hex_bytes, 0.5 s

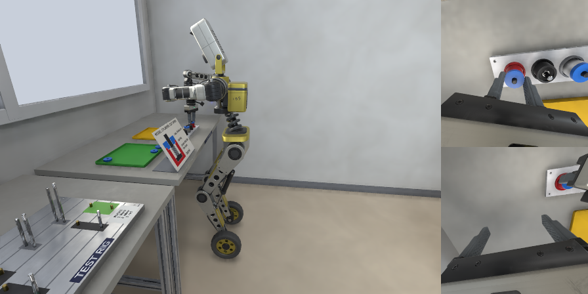R -247 277 1810, 0 100 0, -5 0 -100, 110. L -209 393 1631, 0 100 0, -47 0 -89, 38. Base. Camera 449, 0 34 94, 100 0 0

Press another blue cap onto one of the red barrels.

8008008008008008000007FE8007F9800800800819800800800
